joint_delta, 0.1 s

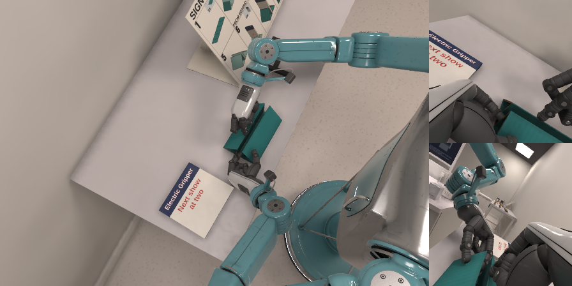R joints 51 17 -44 81 92 -70 -49, 467 27 67, -20 40 -89, 6 92 40, 0, tips 21 44 80, 18 43 123, 6 44 74. L joints 77 46 -120 127 163 59 11, 433 69 30, 31 -85 -42, -80 -48 36, 15, tips 16 -25 124, 16 -66 124, 7 -45 65. Torso joints 266. Base. Camera 293 322 973, 24 -24 -94, -84 -53 -8

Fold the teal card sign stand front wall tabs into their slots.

R496500496491495499492500t500500501i502491495m500500501 L499495496495502502500485t499491498i500502499m500500499 T499 B500500500
